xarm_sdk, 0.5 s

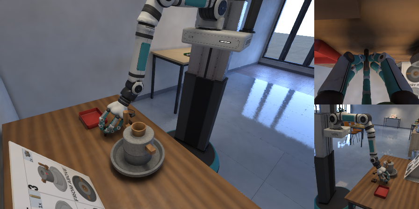R 670 -200 785, 61 -20 -76, 77 37 52, 20, tips 0 -18 146, 17 -6 146, 11 15 146, -11 15 146, -16 -5 146. Base. Camera 1055 334 1297, -73 -47 -50, -57 82 7
arm.set_servo_cartesian([670.4, -200.4, 785.4, 145.7, 22.3, 101.0])
arm.set_gripper_position(110)
arm.move_thumb(0.0, -18.4, 146.4)
arm.move_index(16.8, -5.6, 146.2)
arm.move_middle(10.8, 14.5, 146.0)
arm.move_ring(-10.7, 14.6, 146.0)
arm.move_little(-16.2, -5.2, 146.3)
base.move(0.0, 0.0, 0.0)

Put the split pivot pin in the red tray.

arm.set_gripper_position(0)
arm.move_thumb(0.0, -9.5, 146.5)
arm.move_index(9.2, -2.7, 146.7)
arm.move_middle(6.1, 8.4, 146.4)
arm.move_ring(-6.1, 8.3, 146.4)
arm.move_little(-8.5, -2.4, 146.7)
base.move(0.1, 0.0, 0.0)
